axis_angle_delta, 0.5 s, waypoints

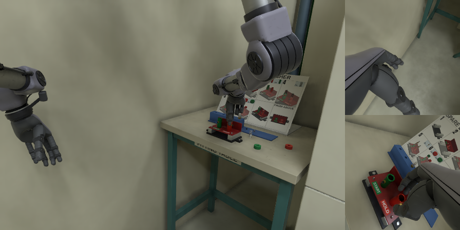R 364 -436 942, -1 0 -100, 92 -40 -1, 32, tips 15 23 124, 23 70 125, 5 70 125, -11 40 65, -27 38 58. L 128 230 934, -52 -32 -79, -84 1 54, 96, tips 15 12 123, 26 -105 124, 5 -106 125, -16 -106 122, -40 -102 103. Base. Camera -488 -38 1253, 94 -15 -30, -16 -99 1

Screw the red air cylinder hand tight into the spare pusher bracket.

right position: -0.1 0.0 0.1; rotation: 0.01 -0.01 1.00 54.5; gripper: 3.2; thumb: 0.0 0.0 0.0; index: 0.0 0.0 0.0; middle: 0.0 0.1 -0.1; ring: 0.0 0.0 0.0; little: 0.0 -0.1 0.1
left position: 0.0 0.0 0.0; rotation: 0.70 -0.66 -0.25 0.1
base: 0.0 0.0 0.0
